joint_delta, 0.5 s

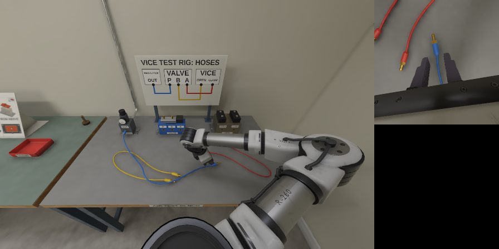R joints 65 105 -103 132 -107 94 -39, 626 -118 76, 14 -48 -86, -96 -28 0, 28. Torso joints 641. Base. Head 0 40. Camera 255 0 622, 76 0 -64, 0 -100 0

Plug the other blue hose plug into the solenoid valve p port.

R513482453470452467477500 B500500500
